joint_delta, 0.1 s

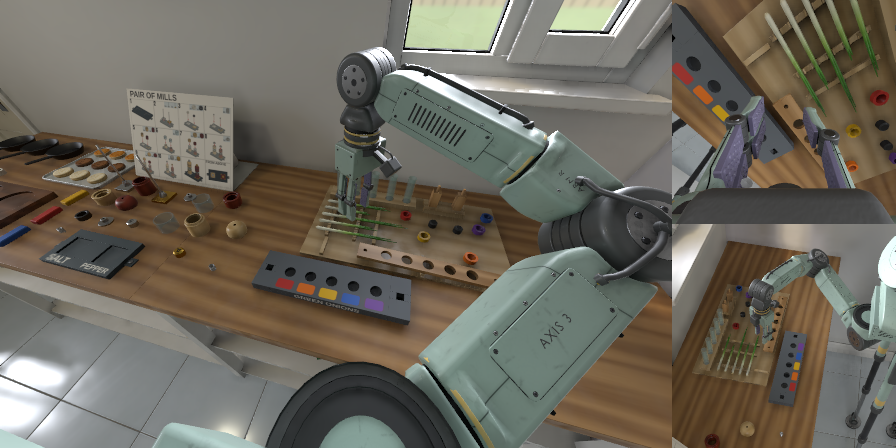R joints 49 107 -67 110 115 -105 12, 630 76 167, 0 0 -100, 83 -55 0, 44. Torso joints 619. Base. Camera 235 20 501, 68 18 -71, 25 -97 0

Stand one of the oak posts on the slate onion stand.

R522501470441472503341500 B500500500
